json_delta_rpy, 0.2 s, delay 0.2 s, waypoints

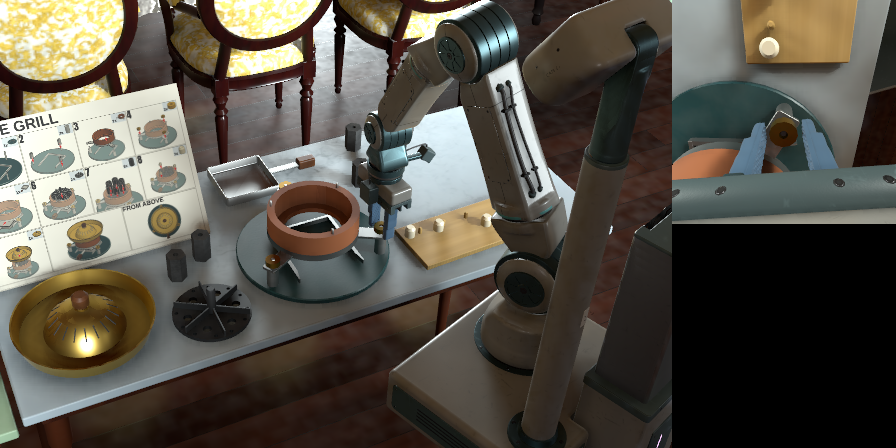R 425 -41 76, 0 0 -100, -98 21 0, 36. Base. Camera -508 1067 1259, 53 -56 -63, -71 -71 3

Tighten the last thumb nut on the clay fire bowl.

{"arm": {"position": {"x": 0.2, "y": -0.7, "z": 0.0}, "rotation": {"roll": 0.1, "pitch": 0.0, "yaw": 46.3}}}
